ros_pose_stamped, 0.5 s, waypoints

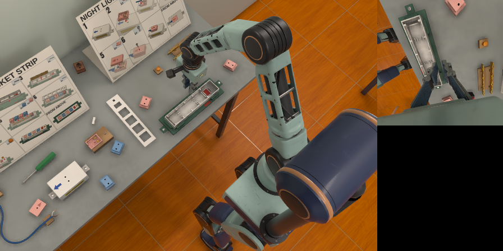R 477 -59 75, 0 -1 -100, 100 -1 0, 16. Base. Camera 26 489 1467, 23 -29 -93, -69 -72 6
pose: {position: {x: 0.4770, y: -0.0593, z: 0.0752}, orientation: {x: 0.710, y: 0.704, z: -0.004, w: 0.004}}
gripper: {position: 0.0160}
base: {forward: 0.0000, left: 0.0000, turn_left: 0.000}

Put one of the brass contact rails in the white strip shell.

pose: {position: {x: 0.6241, y: -0.1324, z: 0.0654}, orientation: {x: 0.710, y: 0.704, z: -0.021, w: 0.022}}
gripper: {position: 0.0159}
base: {forward: 0.0001, left: 0.0000, turn_left: 0.000}
